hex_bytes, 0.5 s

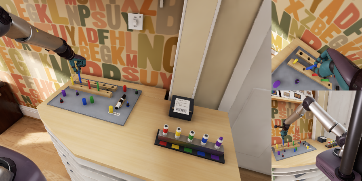R -355 490 867, 0 100 1, 32 0 95, 0, tips 15 35 124, 16 56 126, 7 43 67, -9 40 59, -21 41 54. Base. Camera 643, 0 59 80, 100 0 0

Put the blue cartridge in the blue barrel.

3226B85957F77FC9F3FFA80080080080080080080180F7DD7F480C7FD7F98107EA800800800
